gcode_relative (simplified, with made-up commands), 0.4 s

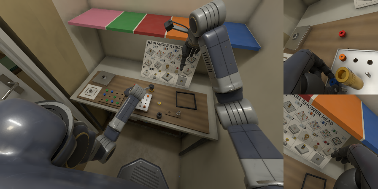R 592 17 372, 0 0 -100, 100 0 0, 96, tips 15 -12 123, 21 106 124, 4 106 125, -13 107 122, -28 104 102. L 495 259 51, 0 0 -100, -64 -77 0, 3, tips 15 -35 124, 15 -62 125, 6 -45 63, -10 -42 57, -22 -41 51. Camera 103 30 689, 56 24 -80, 39 -92 0

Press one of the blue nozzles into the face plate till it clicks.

T2 G91 G1 X0.0 Y0.0 Z0.0 A0.0 B0.0 C0.0 S0.0
